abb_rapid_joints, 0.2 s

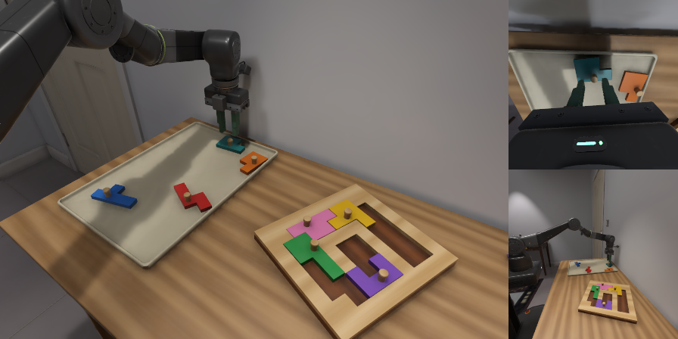R joints -7 79 26 0 75 9, 813 27 66, 0 0 -100, -3 -100 0, 32. Torso joints 478. Base. Camera 151 -397 513, 71 37 -60, 45 -89 -2
MoveAbsJ [-7.0,78.8,25.8,0.1,75.1,8.8], vmax, fine, tool0;
g_MoveTo 32.3;
Set_torso [478.4];
Set_base [0.0,0.0,0.0];

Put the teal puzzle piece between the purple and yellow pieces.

MoveAbsJ [-6.9,79.4,26.4,0.1,73.9,8.7], vmax, fine, tool0;
Set_base [-0.1,0.0,0.0];
